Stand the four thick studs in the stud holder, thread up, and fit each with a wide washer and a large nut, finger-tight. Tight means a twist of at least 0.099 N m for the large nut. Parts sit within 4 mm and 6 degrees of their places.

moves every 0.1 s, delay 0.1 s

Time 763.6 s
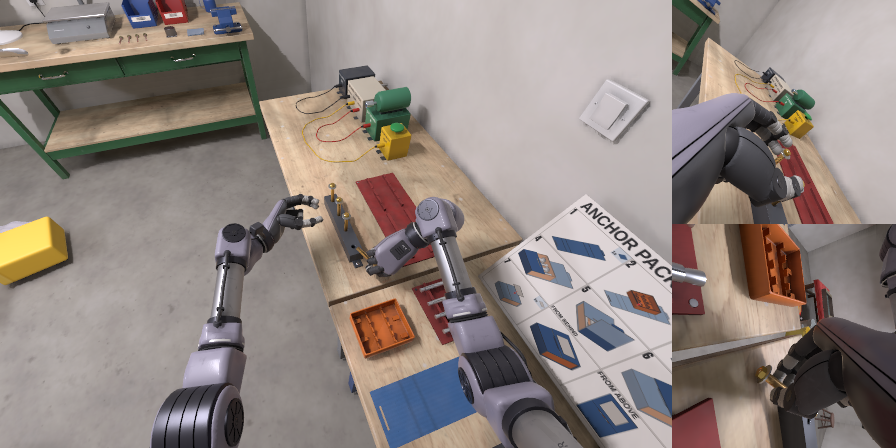C552 R531676352460584537438505422005t515536624i521555625m505556625r489540563l473538557e569639277 L491647373596516524524500403036t515479624i523428625m505428625r489460566l473463560e461623259 E484552

Rr500500497l500500498
Rr500501497l500500498
hold
Rr500501497l500501498
R501498500
R501495500
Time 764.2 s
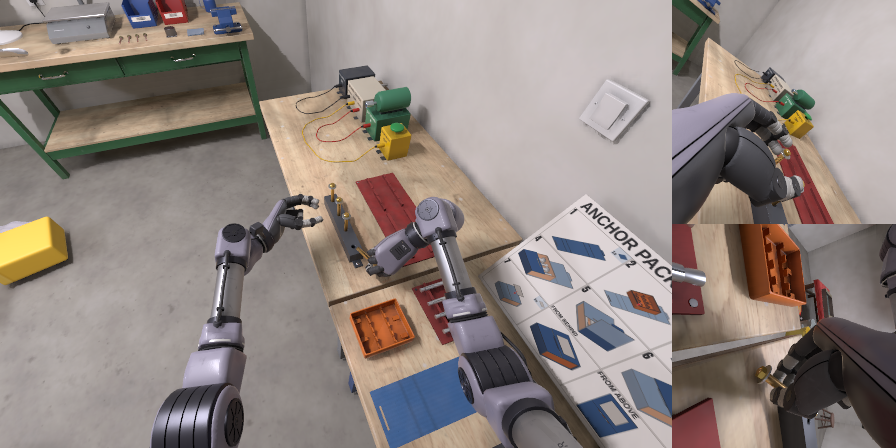C552 R531676352460584537438505422005t515536624i521555625m505556625r488541558l473538554e569639277 L491647373596516524524500403036t515479624i523428625m505428625r489460566l473463560e461623259 E484552

R502491499r500501499l500501498
R502487499500501500500
R502488499498503501500
R500489500495506501500
R499486501492510502500
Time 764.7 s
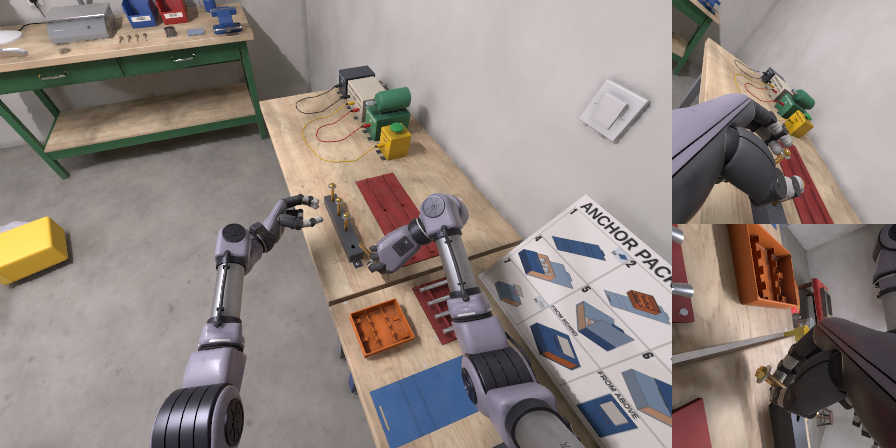C552 R532671352460584537436503423005t515536624i521555625m505556625r488542556l472539551e571639277 L491647373596516524524500403036t515479624i523428625m505428625r489460566l473463560e461623259 E484552

R499484502490512503500
R499485502489513503500
R498485502488513503500
R498485502488513503500
R498486502488513503500
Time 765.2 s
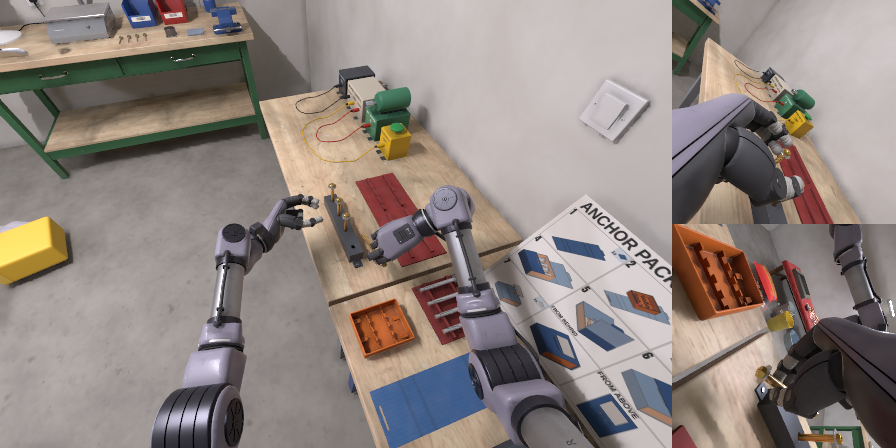C552 R531664352464589528421487440005t515536624i521556625m505556625r488542556l472539551e574637278 L491647373596516524524500403036t515479624i523428625m505428625r489460566l473463560e461623259 E484552

R498487503488513504500
R498488504488512504500i499492497m500496498r500501500l500501500
R498489504488512504500
R497490504488512504500
R497492504488511504500
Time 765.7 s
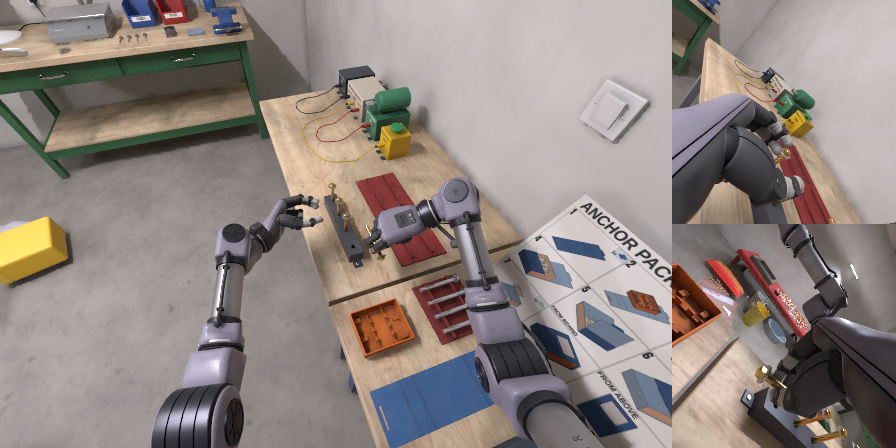C552 R530657354464592516411471465005t515536624i521555625m505556625r488543556l472540551e576635280 L491647373596516524524500403036t515479624i523428625m505428625r489460566l473463560e461623259 E484552

R497493504488511504500
R497493505487511504500
R497494505487511504500
R496495505487511505500
R496495505487511505500
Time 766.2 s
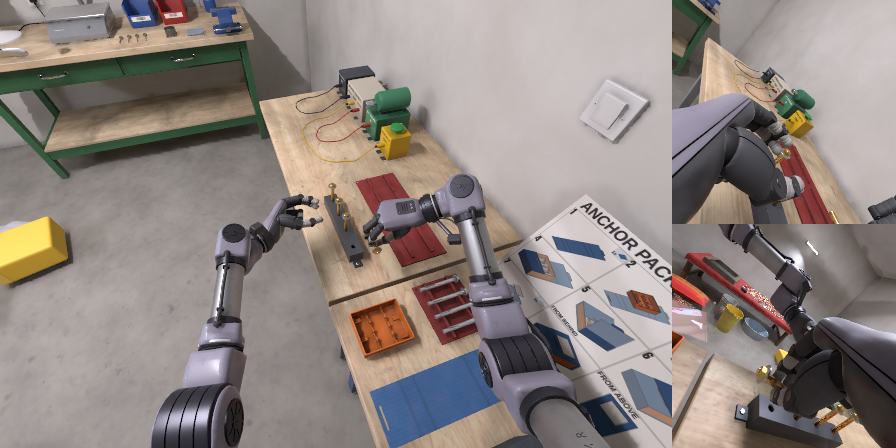C552 R528653356459591501409459494005t515536624i521555625m505556625r488543556l472540551e577634281 L491647373596516524524500403036t515479624i523428625m505428625r489460566l473463560e461623259 E484552

R496496505487511505500
R496497505487510505500
R497498505487510505500
R497498505487510505500
R497499504487509505500
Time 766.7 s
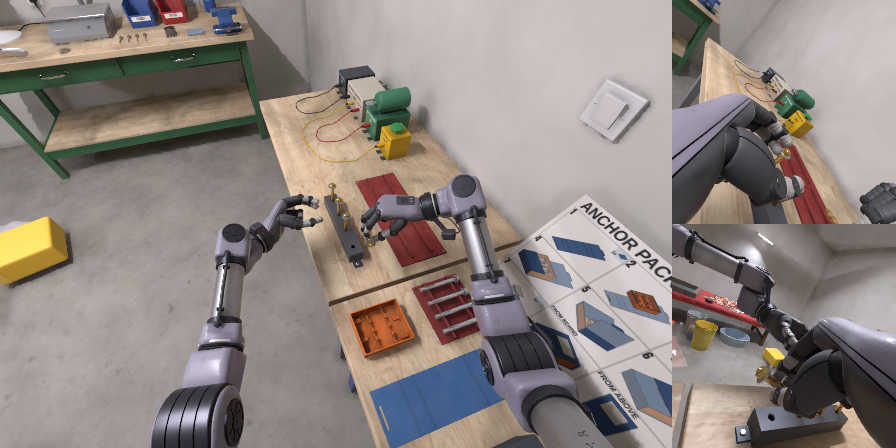C552 R525651358450585487415453523005t515536624i521555625m505556625r488543556l472540551e578633282 L491647373596516524524500403036t515479624i523428625m505428625r489460566l473463560e461623259 E484552

R497499505486510505500
R497500506486510506500
R497501505487509506500
R497501504486509506500
R497501504486509506500
